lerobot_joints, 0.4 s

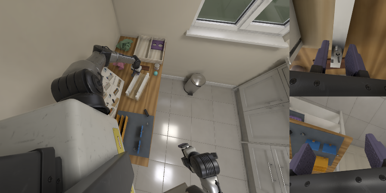R joints 49 39 -77 126 57 -96 81, 357 -130 1190, 0 0 -100, 0 -100 0, 94. L joints 6 62 -40 59 78 -48 28, 306 642 954, 0 0 -100, -68 73 0, 33. Torso joints 763. Base. Head 70 69. Camera 179 52 1806, 12 34 -93, 94 -34 0
{"right_j1.pos": 49.1, "right_j2.pos": 39.1, "right_j3.pos": -76.5, "right_j4.pos": 125.6, "right_j5.pos": 56.7, "right_j6.pos": -96.4, "right_j7.pos": 80.7, "right_grip.pos": 100, "left_j1.pos": 5.5, "left_j2.pos": 61.7, "left_j3.pos": -40.5, "left_j4.pos": 59.3, "left_j5.pos": 78.3, "left_j6.pos": -48.3, "left_j7.pos": 28.3, "left_grip.pos": 35, "t1.pos": 763.4, "forward.pos": 0.0, "left.pos": 0.0, "turn_left.pos": 0.0, "pan.pos": 70.1, "tilt.pos": 68.8}

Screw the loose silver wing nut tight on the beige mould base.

{"right_j1.pos": 49.1, "right_j2.pos": 39.1, "right_j3.pos": -76.5, "right_j4.pos": 125.6, "right_j5.pos": 56.7, "right_j6.pos": -96.4, "right_j7.pos": 80.7, "right_grip.pos": 100, "left_j1.pos": 5.5, "left_j2.pos": 61.7, "left_j3.pos": -40.5, "left_j4.pos": 59.3, "left_j5.pos": 78.3, "left_j6.pos": -48.3, "left_j7.pos": 28.3, "left_grip.pos": 1, "t1.pos": 763.4, "forward.pos": 0.0, "left.pos": -0.1, "turn_left.pos": 0.0, "pan.pos": 70.1, "tilt.pos": 68.8}
